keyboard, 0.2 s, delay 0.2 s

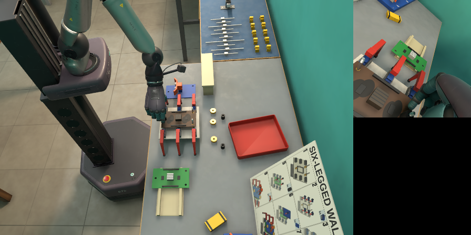R -154 878 633, 0 100 0, -4 0 -100, 14, tips 15 27 125, 15 67 126, 6 43 74, -10 40 66, -21 39 59. Base. Camera 972, -9 81 58, 99 12 0

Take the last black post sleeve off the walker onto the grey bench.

> x12 thumb 0 3 0 index 1 -5 0
